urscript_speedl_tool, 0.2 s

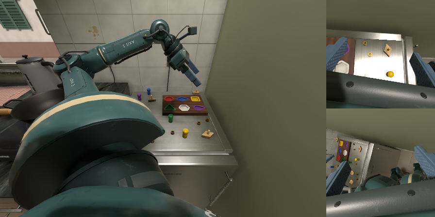R 255 -111 -213, 37 74 57, 44 40 -81, 110. L 132 194 456, 70 70 -12, -17 0 -99, 108. Base. Head 60 38. Camera 469, 0 62 79, 100 0 0

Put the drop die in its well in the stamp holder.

speedl(in_tool([0.000, 0.000, 0.000, 0.00, 0.00, 0.00]), a=5) # right
rq_move(0) # right
speedl(in_tool([-0.056, -0.141, 0.073, 0.42, 0.04, -0.40]), a=5) # left
rq_move(98) # left
set_base([0.000, 0.000, 0.00])
set_head([0.00, 0.00])
